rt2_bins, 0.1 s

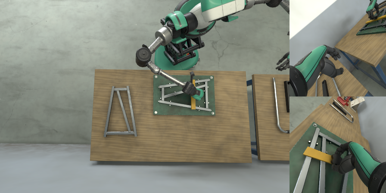R 525 -227 80, -1 -2 -100, 58 81 -2, 39, tips 16 20 125, 24 74 126, 7 74 126, -10 41 57, -21 41 52. L 584 358 169, 27 -33 -91, -58 70 -42, 36, tips 15 -21 124, 23 -72 126, 6 -73 126, -10 -41 66, -21 -40 59. Base. Camera 527 -625 1200, -11 5 -99, 40 92 0

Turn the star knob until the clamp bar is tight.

0 127 128 128 129 127 94 192 129 130 127 128 128 128 128 127 127 128 128 128 128 128 128 128 128 128 128 128 128 159 128 128 128 128 128 128 128 128 128 128 128 128 128 128 128 128 128 128
